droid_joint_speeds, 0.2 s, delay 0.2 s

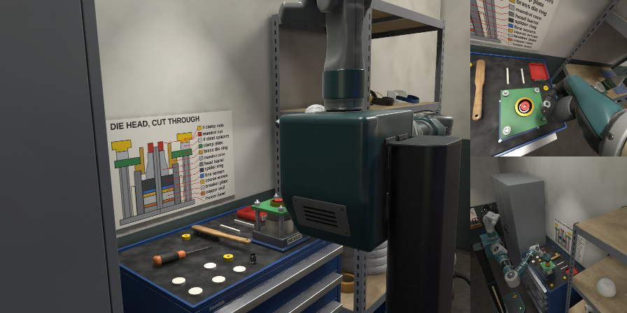R joints 117 95 -110 130 59 -77 78, 437 -366 223, 11 14 -98, 80 -60 0, 3, tips 15 35 124, 16 62 125, 7 45 63, -10 43 56, -22 41 51. Torso joints 847. Base. Camera -296 634 496, 69 -70 -16, -72 -70 -4

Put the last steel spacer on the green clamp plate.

[-0.18, 0.06, -0.15, 0.01, -0.24, 0.23, 0.11, 1.00, 0.000, 0.000, 0.000, 0.000, 0.000, 0.000, 0.000, 0.000, 0.000, 0.000, 0.000, 0.000, 0.000, 0.000, 0.000, 0.000, 0.000, 0.000, 0.00]
